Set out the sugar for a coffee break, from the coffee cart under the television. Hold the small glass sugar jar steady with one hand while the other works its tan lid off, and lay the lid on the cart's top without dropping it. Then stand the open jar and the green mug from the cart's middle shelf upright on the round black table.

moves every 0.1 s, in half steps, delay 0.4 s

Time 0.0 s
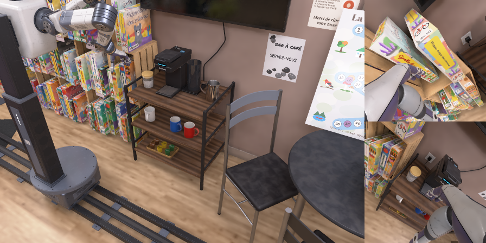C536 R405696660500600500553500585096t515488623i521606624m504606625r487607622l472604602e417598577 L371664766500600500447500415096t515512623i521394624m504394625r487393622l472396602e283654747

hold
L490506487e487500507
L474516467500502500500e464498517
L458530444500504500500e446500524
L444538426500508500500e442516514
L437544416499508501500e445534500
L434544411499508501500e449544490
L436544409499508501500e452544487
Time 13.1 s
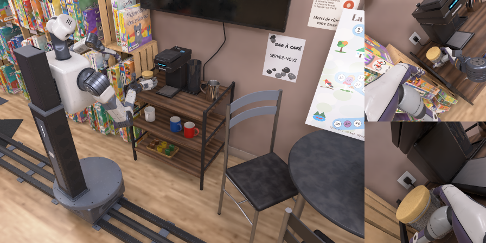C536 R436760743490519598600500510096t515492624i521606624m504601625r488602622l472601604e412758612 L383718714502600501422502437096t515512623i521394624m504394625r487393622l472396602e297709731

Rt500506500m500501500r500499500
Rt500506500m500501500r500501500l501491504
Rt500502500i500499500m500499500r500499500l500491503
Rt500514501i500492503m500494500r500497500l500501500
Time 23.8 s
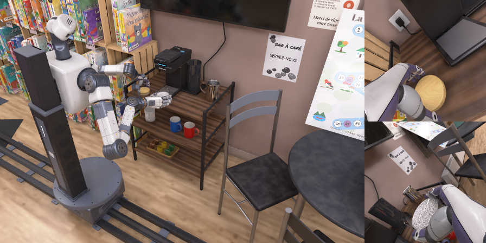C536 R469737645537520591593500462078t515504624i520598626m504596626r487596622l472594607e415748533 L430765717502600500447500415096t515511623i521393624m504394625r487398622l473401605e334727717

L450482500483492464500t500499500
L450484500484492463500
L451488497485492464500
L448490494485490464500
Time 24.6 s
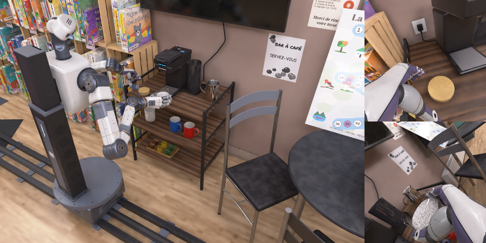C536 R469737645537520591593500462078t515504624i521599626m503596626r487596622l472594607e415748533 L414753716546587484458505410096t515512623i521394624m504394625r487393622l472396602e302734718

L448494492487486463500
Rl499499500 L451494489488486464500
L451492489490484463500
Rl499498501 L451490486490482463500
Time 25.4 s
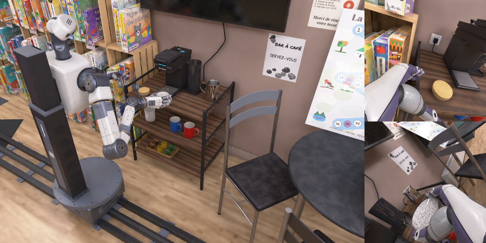C536 R469737645537520591593500462078t515504624i521599626m503596626r487596622l471594607e415748533 L397749713583554484477506403096t515512623i521394624m504394625r487393622l472396602e268740700

L451484480494476467500e469532372
Rt501538494r500494500l501501499 L454484478492474469500e480532359
L457484478494474473500e491526360
L465486481495480480500e500518381
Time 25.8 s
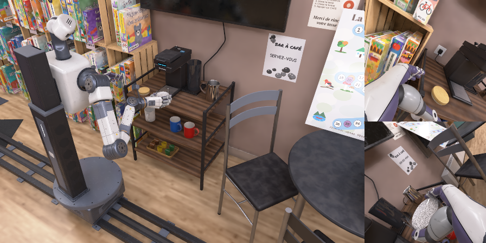C536 R469737645537520591593500462078t516504624i520599626m503595625r487595622l471593608e415748532 L387746710594533493491504400096t515512623i521394624m504394625r487393622l472396602e258744681

L473490487498484486500e504512408
L487494493e506506448
L494496497499496496500e503502477
hold
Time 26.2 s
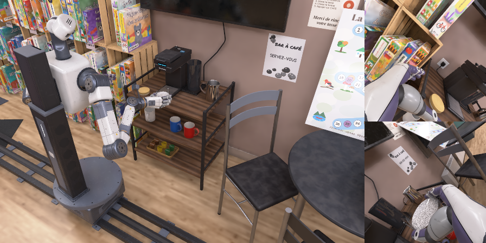C536 R469737645537520591593500462078t516504624i520599626m503595625r487595622l472593608e415748533 L379742707599515508508499400096t515512623i521394624m504394625r487393622l472396602e255749656

hold
hold
B501498500
B502489500
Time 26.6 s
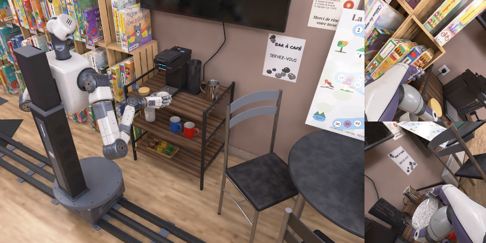C536 R469737645537520591593500462078t516504624i520599626m503595625r487595622l472593608e415748533 L376741705599510513513498401096t515512623i521394624m504394625r487393622l472396602e256750649

B502477500
Rt500538494i501491502m501487499r501493501 B504464500
B506454500
B507445501
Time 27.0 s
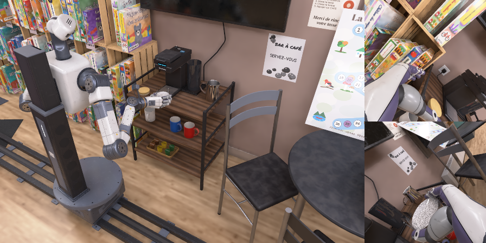C536 R471737644537520591593500462078t516504624i520599626m503595625r487595622l472593608e416749532 L378741705599510513513497401096t515512623i521394624m504394625r487393622l472396602e257750649

B508439501
Rr500494500 B509434500
B508433500
B508434500
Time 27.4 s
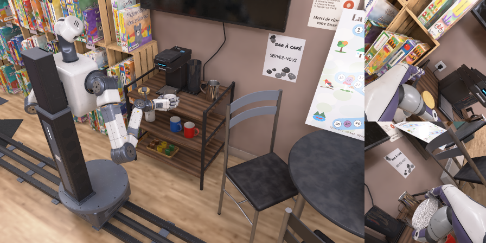C536 R486737635537520591593500462079t515504624i521599626m504596625r487595622l472593608e431749523 L393741695599510513513498401096t515512623i521394624m504394625r487393622l472396602e272750639

B508436501
B507442501
B506450500
B505460500
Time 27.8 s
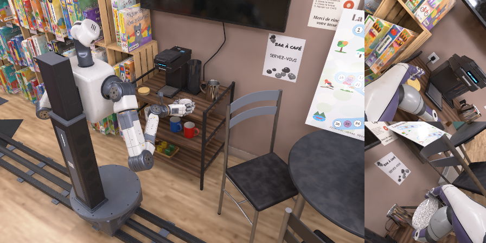C536 R510737620537520591593500463079t515504624i521599626m504596625r487596622l472594608e455748508 L417741681599510513513498401096t515512623i521394624m504394625r487393622l472396602e296750624

B504471500
B502483500
hold
hold
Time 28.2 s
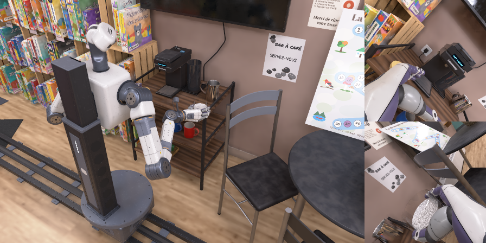C536 R528737609537520591593500463079t515504624i521599626m504596625r487596622l472594608e474748496 L435741669599510513513498401096t515512623i521394624m504394625r487393622l472396602e314750613

hold
hold
hold
hold
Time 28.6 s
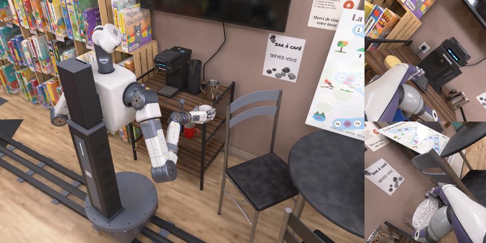C536 R532737607537520591593500463079t515504624i521599626m504596625r487596622l472594608e478748494 L439740667599510513513498401096t515512623i521394624m504394625r487393622l472396602e318750610

hold
hold
R499502499 L500504500
R499508499e500510500 L500510500e500512500
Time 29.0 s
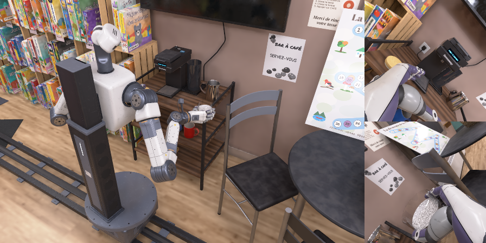C536 R532737607537520591593500463079t515504624i521599626m504596625r487596622l472594608e478748494 L439741667599510513513498401096t515512623i521394624m504394625r487393622l472396602e318750610

R500520500e501522501 L499522499e500522500
R500530500e504534502 L499532499e500534503
R500538500e503540500 L500540500e500542500
R499546499e499546499 L499548501e502546496
R499554499i501491502r501493501e493548498 L499556501e502548490
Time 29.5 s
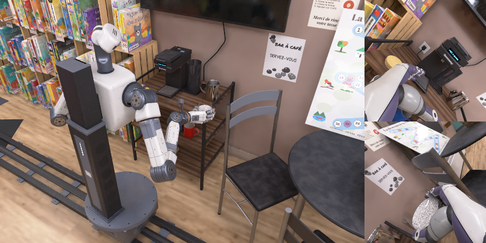C536 R532738607537520591593500463079t515504624i521599626m504596625r487596622l472594607e477750494 L439742667599510513513498401096t515512623i521394624m504394625r487393622l472396602e318752610

R499554499e494548500 L499558499e502548490
R500548500e500548500 L499552499e500548497
R499544501e503548500 L499546499e499548501
R500544500e503548500 L500546500e500548503
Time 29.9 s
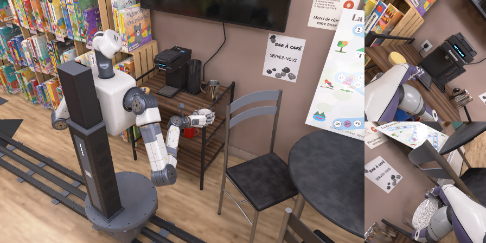C536 R532747607537520591593500463079t514504624i521599626m504596625r487596621l472594607e477759494 L439750667599510513513498401096t515512623i521394624m504394625r487393622l472396602e318760609

R499544499e500546500 L500548500e501548501
R499546499e500546500 L500550500e501548499
R497544500e501546501 L500546500e500546500
R499542501t503538495l500499500e503546500 L500544500e499546501
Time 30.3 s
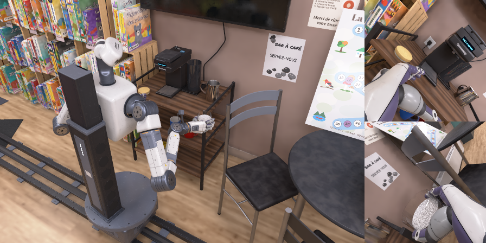C536 R532757607537520591593500463079t514504624i521600626m504596625r487596622l472594607e477768494 L439760667599510513513498401096t515512623i521394624m504394625r487393622l472396602e318770609

R500542500e501546501 L500544500e500544500
R500542500e501544499 L499544499e499544499
R499542499e501544499 L497544500e500544500
R499540499e503544500 L497542500e498546504
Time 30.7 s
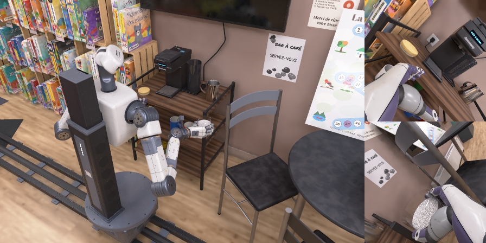C536 R532766607537520591593500463079t514504624i521600626m504596625r487596622l472594607e476777494 L439770667599510513513498401096t515512623i521394624m504394625r487393622l472396602e318779609

R499542499e503546500 L500546500e500548503
R500544500e501546499 L500546500e501548501
R500544500e500546500 L500546500e501546499
R500544500e500546500 L500546500e500546500
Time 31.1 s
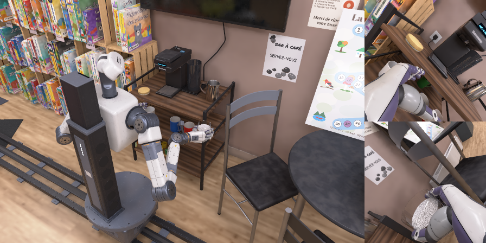C536 R532775607537520591593500463079t516504624i521600626m504596625r487595622l472593608e477786494 L439778667599510513513498401096t515512623i521394624m504394625r487393622l472396602e318787609

R499542499e501544499 L500544500e500546500
R499544499e501546499 L500546500e500546500
R500544500e503546500 L499544499e499546501
R500544500e501546501 L499548499e500546500
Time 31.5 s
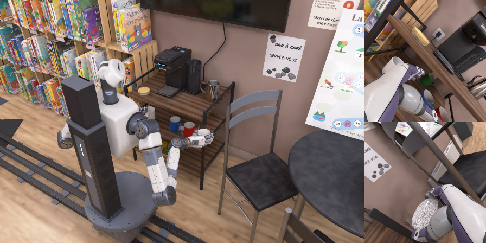C536 R532784607537520591593500463079t516504625i521600626m504596625r487595622l472593608e476795494 L439787667599510513513498401096t515512623i521394624m504394625r487393622l472396602e318796609

R500544500t500538494e501546501 L500546500e500546500
R499540499e503544500 L500544500e501546501
R499534499e506544500 L499536501e498546507
R500526500e510540502 L500528500e497540511
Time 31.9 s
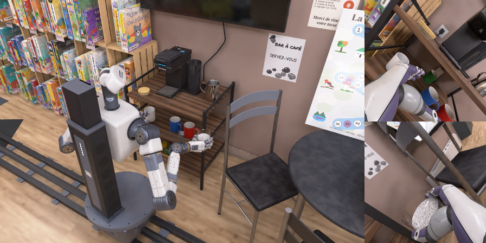C536 R532792607537520591593500463079t516504625i521600626m504596625r487595622l472593608e477804494 L439796667599510513513498401096t515512623i521394624m504394625r487393622l472396602e318805609

R500514500e507526502 L500516500e498526510
Re503508500
hold
hold
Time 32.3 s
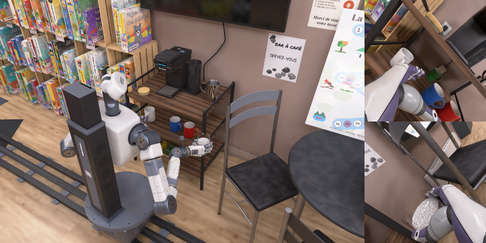C536 R532800607537520591593500463079t515504624i521600626m504596625r487596622l472593608e477812494 L439804667599510513513498401096t515512623i521394624m504394625r487393622l472396602e318814610

hold
hold
L515502524500498497500
L534504550499496493500
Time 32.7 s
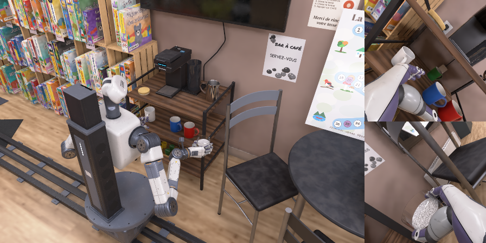C536 R532802607537520591593500463079t515504624i521600626m504596625r487596622l472593608e478813494 L439805667599510513513498401096t515512623i521394624m504394625r487393622l472396602e318815610

L555506581497492489500e572544553
L564508594498492486500e586544559
L571510604499492487500e596542560
L572512602499492487500e600536553
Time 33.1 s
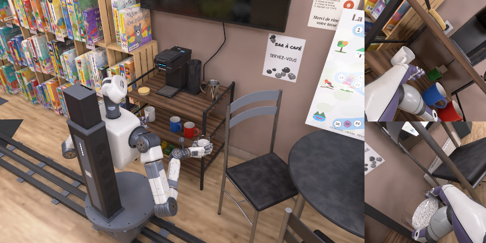C536 R532802607537520591593500463079t515504624i521600626m504596625r487596622l472593608e478813494 L441806671599508514514497401096t515512623i521394624m504394625r487393622l472396602e322818613

L572512602499492490500e609530540
L572512599497494491500e612524528
L571514601499494496500e608514535
L571520604e599504552
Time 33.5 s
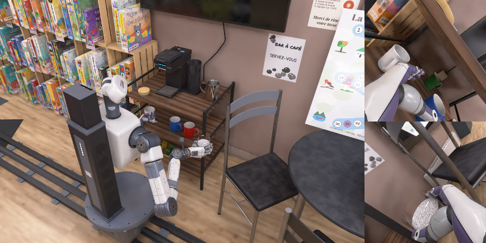C536 R532802607537520591593500462079t515504624i521600626m504596625r487596622l472593608e478814494 L455807690598499519519495402096t515512623i521394624m504394625r487393622l472396602e340826624

L567524605500496503500e587492566
L565526604501496507500e580482570
L563528595502496514500e570472574
L561532588502498520500
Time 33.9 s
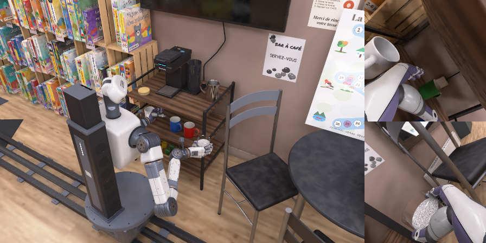C536 R532802607537520591593500462079t515504624i521600626m504596625r487596622l472593608e478813494 L469810710597495522522493403096t515512623i521394624m504394625r487393622l472396602e360829632

L551530571501500521500
L538524549501500518500
L521516527501500513500
L507508510
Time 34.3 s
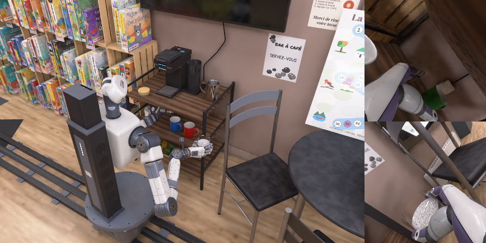C536 R532802607537520591593500463079t515504624i521600626m504596625r487596622l472594608e477813494 L481815729597502524524496403096t515512623i521394624m504394625r487393622l472396602e375824646

hold
hold
hold
L524506502500502503500
